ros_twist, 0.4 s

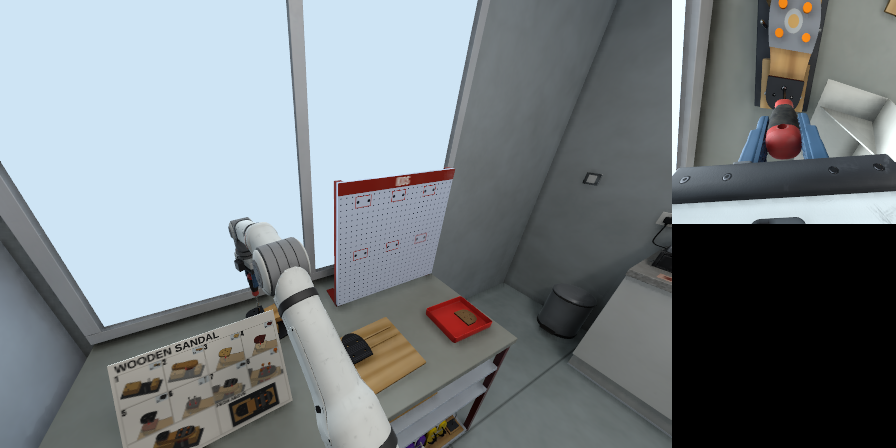R 752 113 278, 1 -1 -100, -91 -41 -1, 31. Base. Camera 7 111 843, 82 -38 -43, -42 -91 0

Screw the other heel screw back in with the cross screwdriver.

twist: {linear: {x: 0.000, y: 0.000, z: 0.002}, angular: {x: -0.01, y: -0.01, z: 0.27}}
gripper: {position: 0.022}
cmd_vel: {linear: {x: 0.000, y: 0.000}, angular: {z: 0.000}}
